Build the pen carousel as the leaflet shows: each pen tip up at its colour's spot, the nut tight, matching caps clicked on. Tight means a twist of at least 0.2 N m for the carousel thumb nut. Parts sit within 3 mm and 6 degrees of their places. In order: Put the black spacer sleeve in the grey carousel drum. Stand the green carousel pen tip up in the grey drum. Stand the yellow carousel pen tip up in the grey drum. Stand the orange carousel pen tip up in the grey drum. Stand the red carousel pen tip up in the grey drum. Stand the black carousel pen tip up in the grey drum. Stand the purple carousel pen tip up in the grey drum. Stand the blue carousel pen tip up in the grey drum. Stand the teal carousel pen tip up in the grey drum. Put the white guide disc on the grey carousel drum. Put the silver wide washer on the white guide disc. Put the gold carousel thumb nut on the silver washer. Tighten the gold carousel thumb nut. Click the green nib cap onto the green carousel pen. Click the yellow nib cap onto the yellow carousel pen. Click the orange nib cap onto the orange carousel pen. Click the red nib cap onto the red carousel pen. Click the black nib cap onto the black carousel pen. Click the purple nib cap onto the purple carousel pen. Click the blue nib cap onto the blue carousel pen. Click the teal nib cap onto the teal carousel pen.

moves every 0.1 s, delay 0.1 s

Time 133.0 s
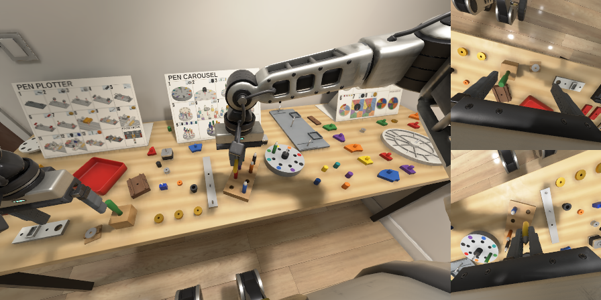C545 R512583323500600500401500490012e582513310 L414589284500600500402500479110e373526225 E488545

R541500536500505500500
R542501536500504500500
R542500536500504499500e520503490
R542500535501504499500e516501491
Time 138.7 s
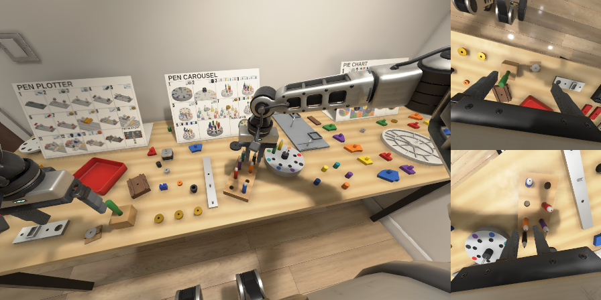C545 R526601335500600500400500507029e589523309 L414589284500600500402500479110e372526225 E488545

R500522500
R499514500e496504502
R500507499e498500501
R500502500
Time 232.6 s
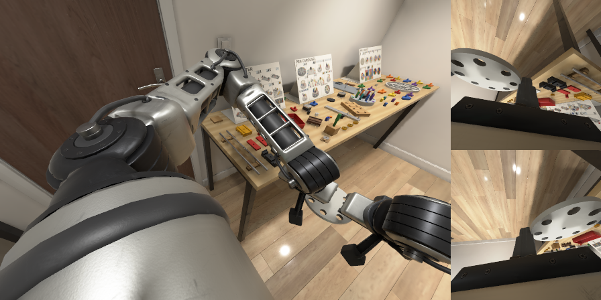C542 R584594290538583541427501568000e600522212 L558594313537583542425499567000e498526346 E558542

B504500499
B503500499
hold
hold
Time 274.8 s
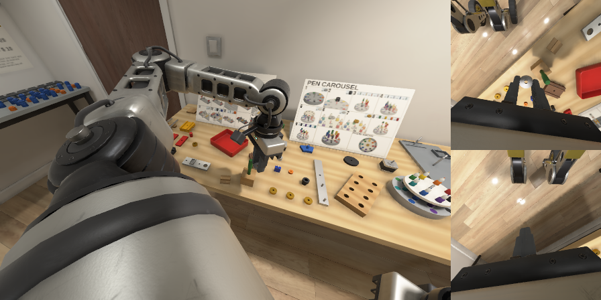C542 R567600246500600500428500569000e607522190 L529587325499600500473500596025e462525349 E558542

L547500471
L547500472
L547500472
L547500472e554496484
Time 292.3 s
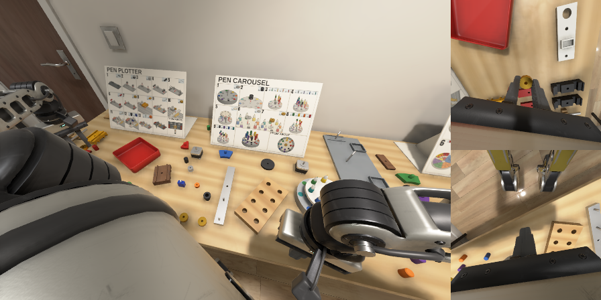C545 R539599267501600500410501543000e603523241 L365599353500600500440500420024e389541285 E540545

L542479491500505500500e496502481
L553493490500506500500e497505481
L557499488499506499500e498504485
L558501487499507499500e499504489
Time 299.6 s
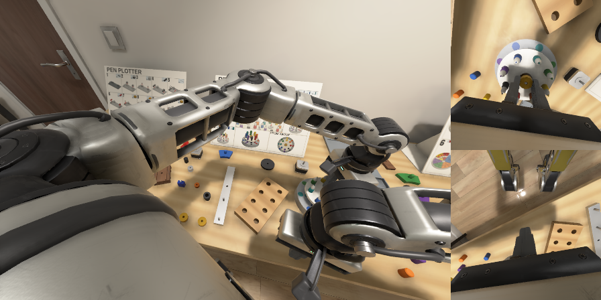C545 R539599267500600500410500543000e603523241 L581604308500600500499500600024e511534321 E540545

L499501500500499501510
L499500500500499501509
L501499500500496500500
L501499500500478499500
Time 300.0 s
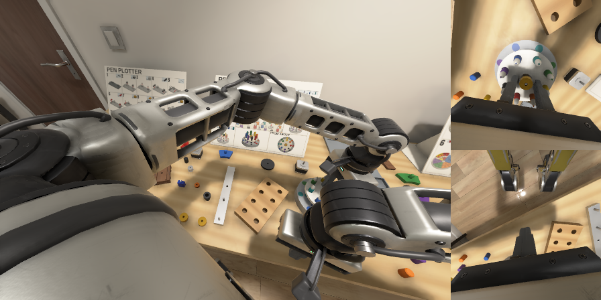C545 R539599267500600500410500543000e603523242 L580604308499600500499500600033e511534320 E540545

L500500500500458500500
L500500501500449500500e500497500
L500500501500447500500
L500500500500446500500
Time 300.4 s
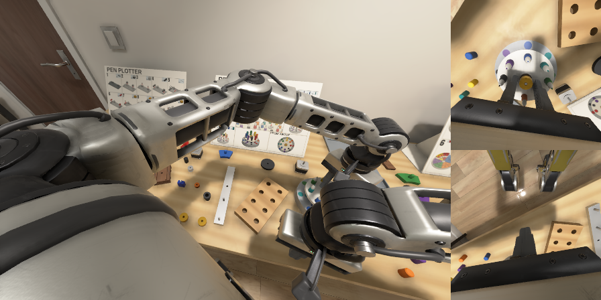C545 R539599267500600500410500543000e603523241 L581604308500600500451500587033e511534320 E540545

L500500500500446500500
L500500500500446500500
L500500500500447500500
L500500500500447500500
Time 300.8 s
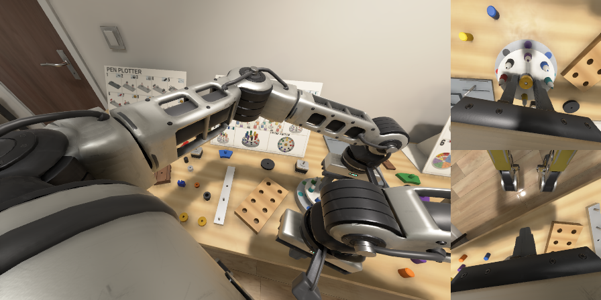C545 R539599267500600500410500543000e603523241 L581604308500600500401500517033e511533320 E540545

L500500500500446500500e502495499
L500500500500446500500
L500500500500447500500
L499500500500447500500
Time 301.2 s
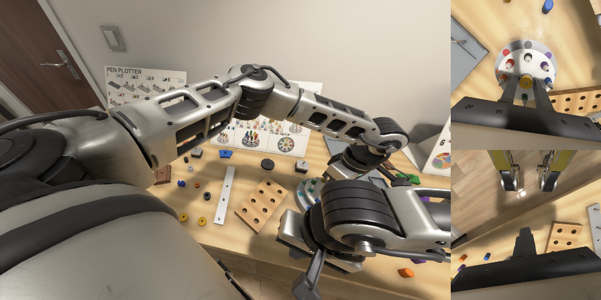C545 R539599267500600500410500543000e603523241 L581604308500600500413500451033e512532320 E540545

L499500500500446500500
L500500500500446500500
L500500500500446500500
L500500499500447500500
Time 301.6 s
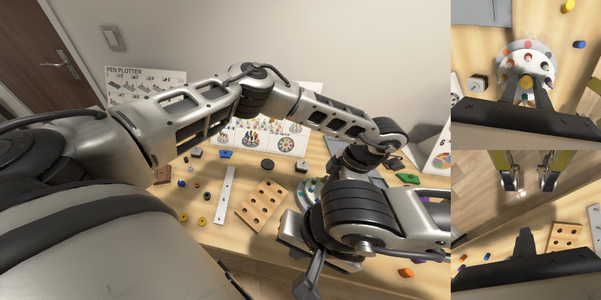C545 R539599267500600500410500543000e603523241 L580604308500600500473500404033e512531320 E540545

L500500499500447500500
L500500500500446500500
L500500500500446500500
L500500500500446500500
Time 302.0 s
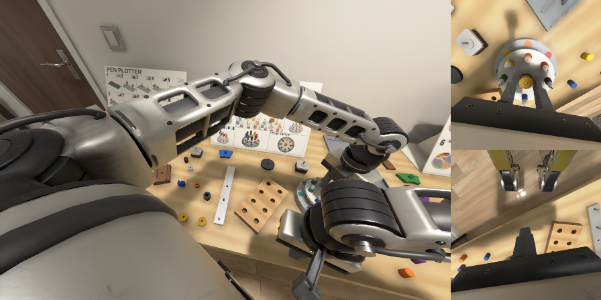C545 R539599267500600500410500543000e603523241 L580604308500600500549500413033e512530320 E540545

L500500500500447500500
L500500500500447501500e503494497
L500500500500446501500
L501500500500446500500
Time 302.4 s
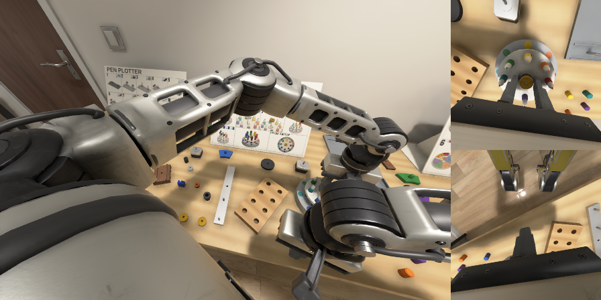C545 R539599267500600500410500543000e603523241 L580604308500600500596500473033e512529320 E540545

L500500500500447500500
L500500500500447500500
L500500500500450500500
L500500500500468500500
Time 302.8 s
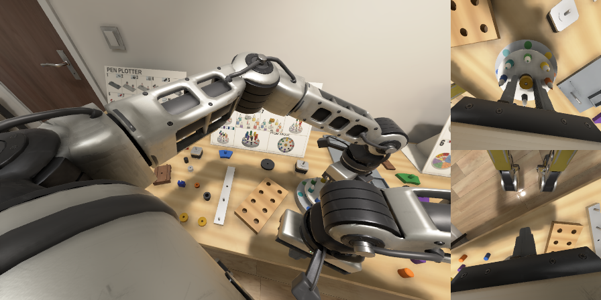C545 R539599267500600500410500543000e603523242 L581604308500600500587500549033e513527319 E540545

L500500500500488500500
hold
hold
L500500500500500500467
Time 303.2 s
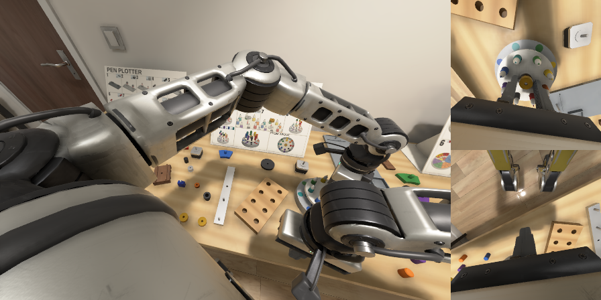C545 R539599267500600500410500543000e603523242 L581604308500600500570500571033e513527319 E540545

hold
hold
hold
L500500500500504500500
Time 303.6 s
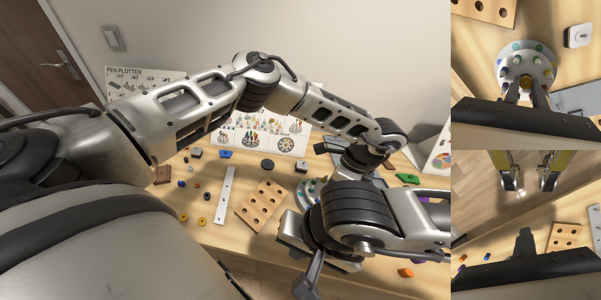C545 R539599267500600500410500543000e603523242 L581604308500600500570500571024e513527319 E540545

L500500500500522500500
L500500500500541500500
L500500500500551500500
L500500500500553500500
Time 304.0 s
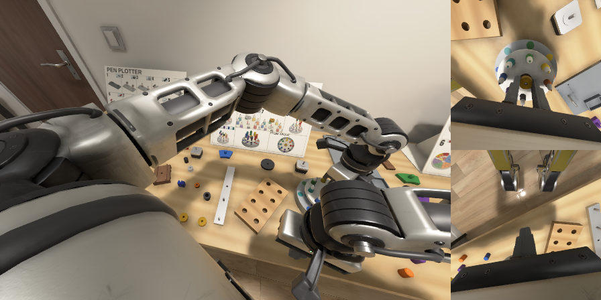C545 R539599267500600500410500543000e603523242 L581604308500600500592500538024e513527319 E540545

L500500500500554500500
L500500500500554500500
L500500500500553500500
L500500500500553500500
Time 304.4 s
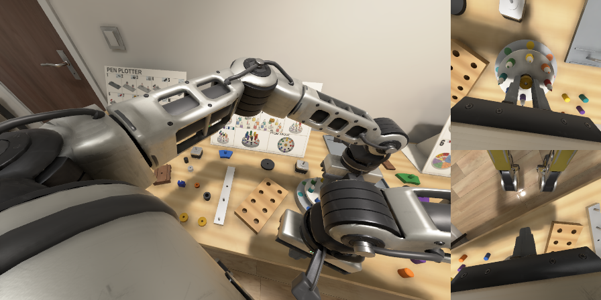C545 R539599267500600500410500543000e603523242 L581604308500600500588500453024e512530320 E540545

L500500500500554500500
L500500500500554500500
L500500500500553500500
L500500500500553500500
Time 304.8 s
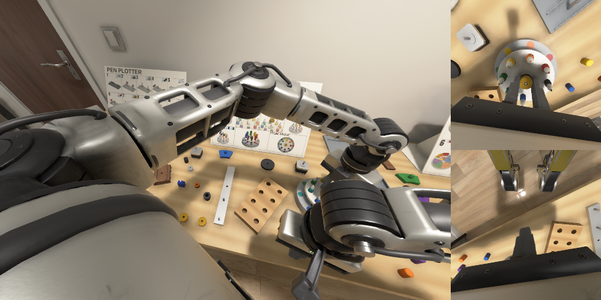C545 R539599267500600500410500543000e603523241 L581604308500600500539500408024e512531320 E540545

L500500500500554500500
L500500500500554500500
L500500500500553500500
L500500500500553500500
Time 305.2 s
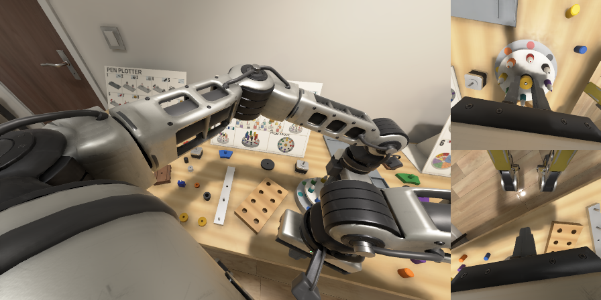C545 R539599267500600500410500543000e603523242 L581604308500600500454500411024e512532320 E540545

L500500500500554500500
L500500500500554500500
L500500500500554500500
L500500500500553500500
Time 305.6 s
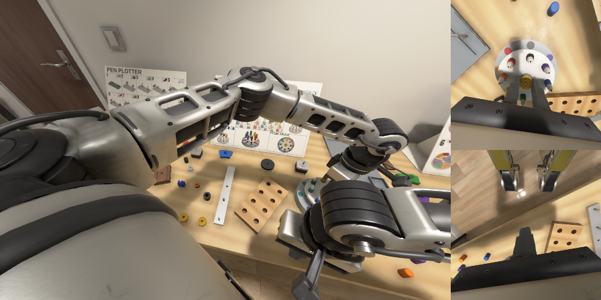C545 R539599267500600500410500543000e603523242 L581604308500600500408500461024e511533320 E540545

L500500500500553500500
L500500500500554500500
L500500500500554500500
L500500500500553500500
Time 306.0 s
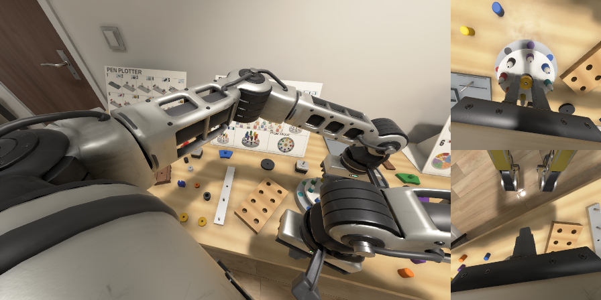C545 R539599267500600500410500543000e603523242 L581604308500600500407500537024e511534320 E540545

L500500500500553500500
L500500500500554500500
L500500500500554500500e500498500
L500500500500550500500
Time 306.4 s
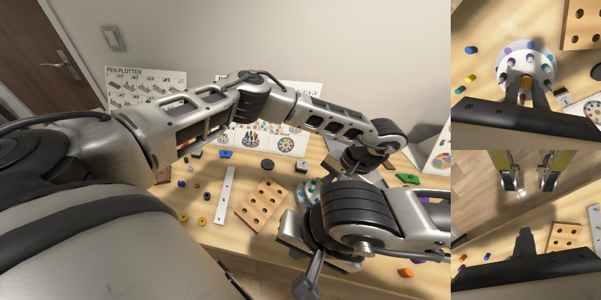C545 R539599267500600500410500543000e603523242 L581604308500600500461500592024e511534321 E540545

L500500500500532500500
hold
hold
hold
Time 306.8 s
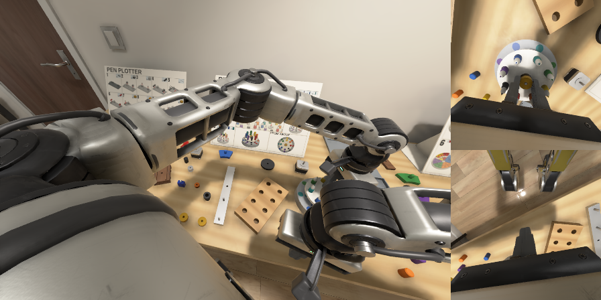C545 R539599267500600500410500543000e603523242 L581604308500600500497500600024e511534321 E540545

L500500500500500500510
L500500500500500500509
hold
hold
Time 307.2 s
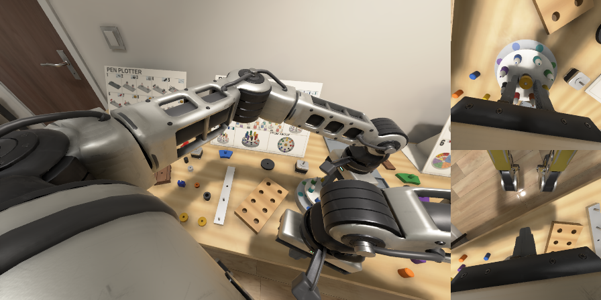C545 R539599267500600500410500543000e603523241 L581604308500600500498500600033e511534321 E540545

L500500500500488500500
L500500500500467500500
L500500500500452500500
L500500500500447500500
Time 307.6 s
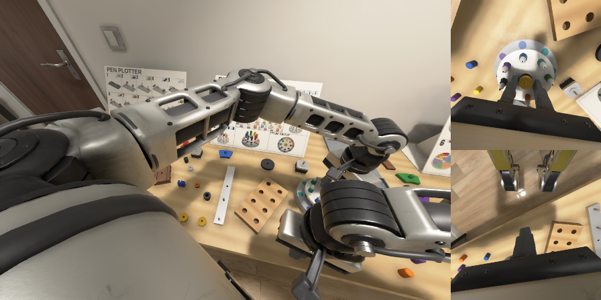C545 R539599267500600500410500543000e603523241 L581604308500600500467500594033e511534321 E540545

L500500500500447500500
L500500500500447500500
L500500500499446500500
L500500500499446500500
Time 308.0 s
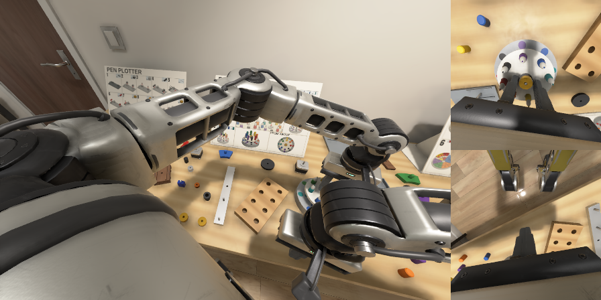C545 R539599267500600500410500543000e603523241 L581604308500600500410500544033e511534320 E540545

L500500500500446500500
L500500500500447500500e500495500
L500500499500447500500
L500500500500446500500
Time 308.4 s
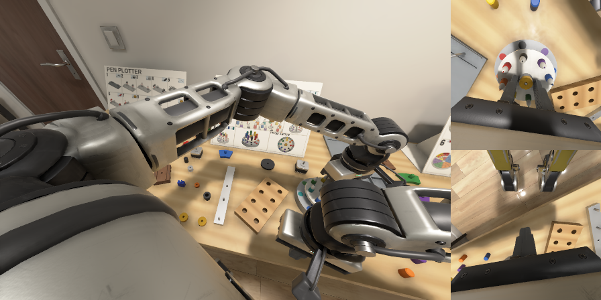C545 R539599267500600500410500543000e603523242 L581604308500600500405500468033e511532320 E540545

L500499500500446500500
L500500500500447500500
L500500500500447500500
L500500500500446500500
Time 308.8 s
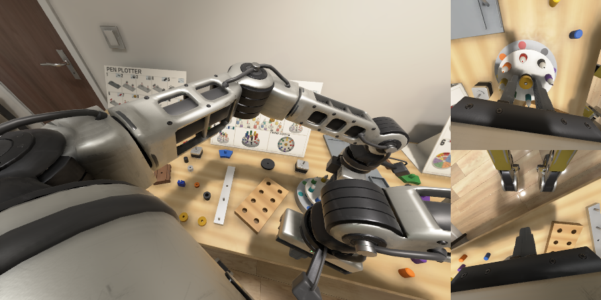C545 R539598267500600500410500543000e603523241 L581604308500600500456500410033e512531320 E540545

L500500500500446500500
L500500500500447500500
L500500500500447500500
L500500500500446500500
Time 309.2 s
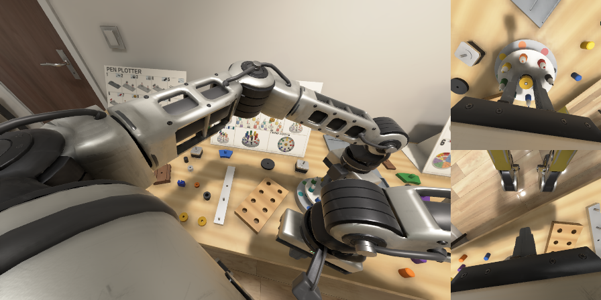C545 R539598267500600500410500543000e603523241 L581604308500600500532500405033e512531320 E540545

L500500500500446500500
L500500500500446500500e502493498
L500500500500447500500
L500500500500447500500
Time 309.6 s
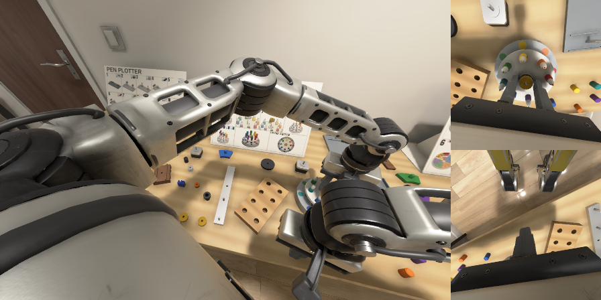C545 R539599267500600500410500543000e603523241 L581604308500600500590500456033e512529320 E540545

L500500500500446500500
L500499500500446500500
L500500500500447500500
L500500500500447500500
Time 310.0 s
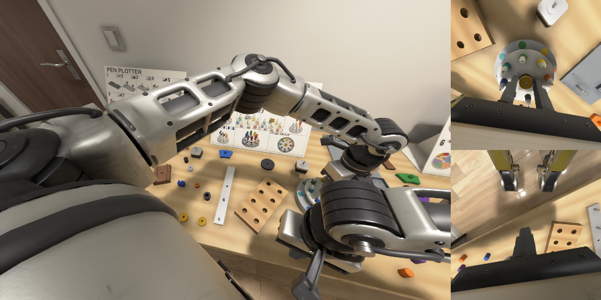C545 R539599267500600500410500543000e603523242 L581604308500600500595500532033e513528319 E540545

L500500500499458500500
L500500500499479500500
L500500500500494500500
L500500500
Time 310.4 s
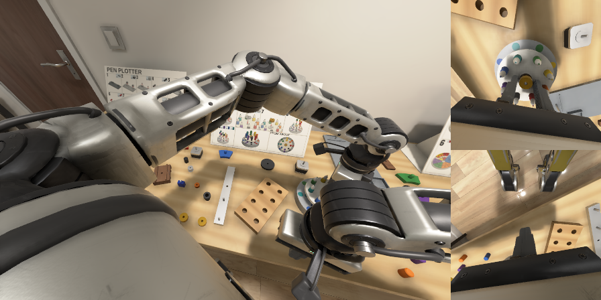C545 R539599267500600500410500543000e603523241 L581604308500600500569500573033e513527319 E540545

hold
L500500500500500500467
hold
L500501500
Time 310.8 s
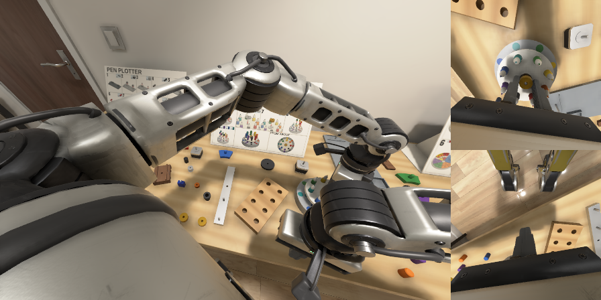C545 R539599267500600500410500543000e603523241 L581604308500600500569500573024e513527319 E540545

hold
L500501500500512500500
L500501500500533500500
L500501500500548500500
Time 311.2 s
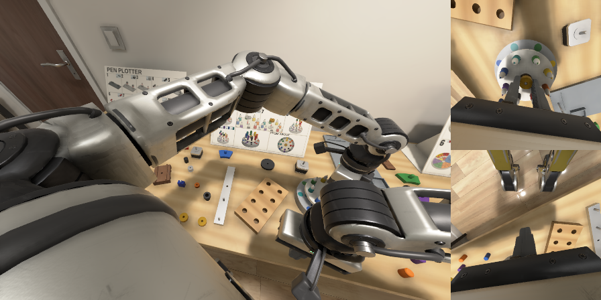C545 R539599267500600500410500543000e603523242 L581604308500600500583500556024e513527319 E540545

L500501500500553500500
L500501500500554500500
L500501500500554500500
L500501500500554500500
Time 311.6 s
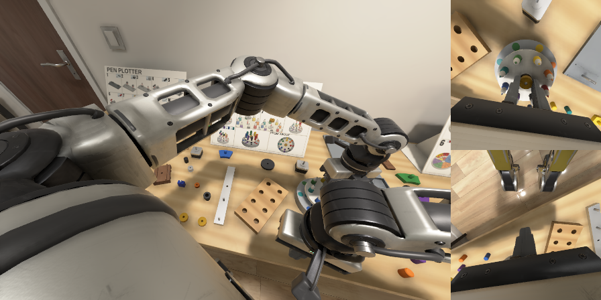C545 R539599267500600500410500543000e603523242 L581604308500600500600500492024e512529320 E540545

L500501500500554500500
L500501500500554500500
L500501500500554500500
L500501500500553500500
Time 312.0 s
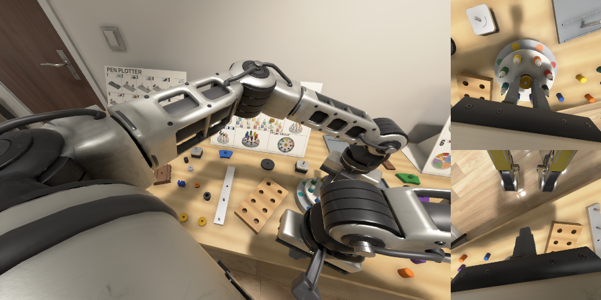C545 R539599267500600500410500543000e603523242 L581604308500600500557500418024e512531320 E540545

L500501500500553500500
L500501500500554500500
L500501500500554500500
L500501500500554500500
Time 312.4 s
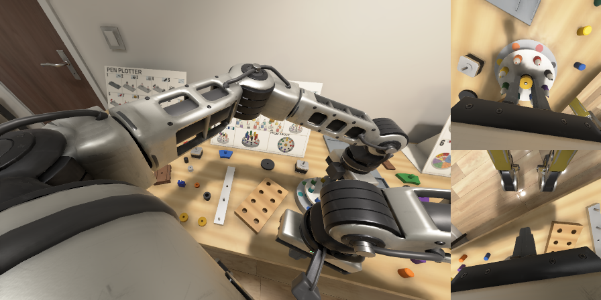C545 R539599267500600500410500543000e603523242 L581604308500600500492500400024e512532320 E540545

L500501500500554500500
L500501500500554500500
L500501500500554500500
L500501500500554500500
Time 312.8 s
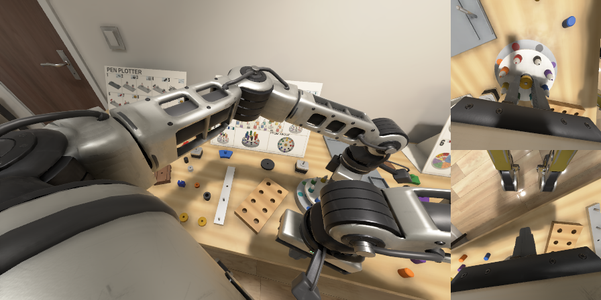C545 R539599267500600500410500543000e603523242 L581604308500600500424500436024e512533320 E540545

L500501500500553500500
L500501500500553500500
L500501500500554500500
L500501500500554500500
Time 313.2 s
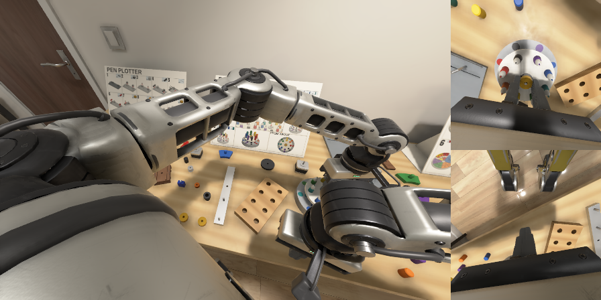C545 R539599267500600500410500543000e603523242 L581604308500600500400500508024e511534320 E540545

L500501500500554500500e500499500
L500501500500554500500
L500501500500554500500
L500501500500553500500
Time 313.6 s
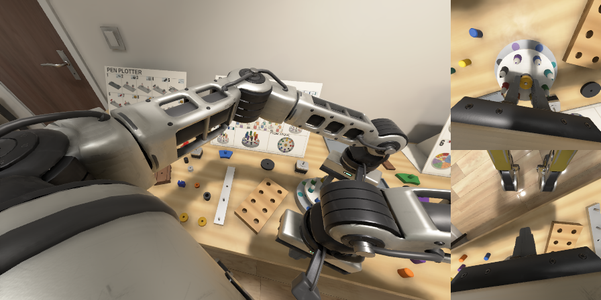C545 R539599267500600500410500543000e603523242 L581605308500600500436500577024e511534320 E540545

L500501500500553500500
L500501500500542500500
L500501500500521500500
L500501500500506500500
